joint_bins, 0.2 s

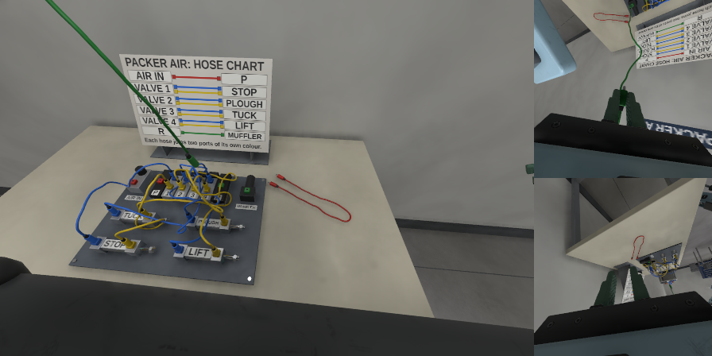R joints 102 84 -70 75 134 -88 -77, 464 -519 251, 26 70 -67, -94 34 0, 25. L joints 169 51 -61 82 119 -111 19, 315 288 703, 59 -49 -64, 64 77 0, 12. Torso joints 436. Base. Head 5 50. Camera 175 7 522, 64 6 -76, 9 -100 0

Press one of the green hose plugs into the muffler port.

128 128 128 128 128 128 128 58 128 128 128 128 128 128 128 0 128 128 128 128 128 128
